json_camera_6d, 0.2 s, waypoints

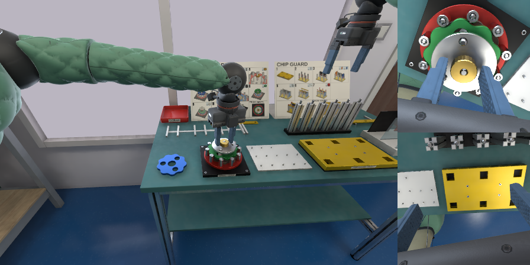R 493 -219 567, 0 84 54, 97 -13 19, 110. L 88 27 569, 0 84 54, 95 -17 27, 40. Base. Camera 424, 0 -84 -54
{"right": {"position": [0.493, -0.219, 0.567], "rotation": [-0.229, -0.527, 0.818, 0.973, -0.126, 0.191], "gripper": 0.110}, "left": {"position": [0.088, 0.027, 0.569], "rotation": [-0.318, -0.509, 0.799, 0.948, -0.174, 0.267], "gripper": 0.040}, "base": [0.000, 0.000, 0.000]}

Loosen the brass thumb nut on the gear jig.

{"right": {"position": [0.493, -0.219, 0.567], "rotation": [-0.229, -0.527, 0.818, 0.973, -0.126, 0.192], "gripper": 0.110}, "left": {"position": [0.089, 0.027, 0.569], "rotation": [0.147, -0.539, 0.829, 0.989, 0.079, -0.124], "gripper": 0.040}, "base": [0.000, 0.000, 0.000]}
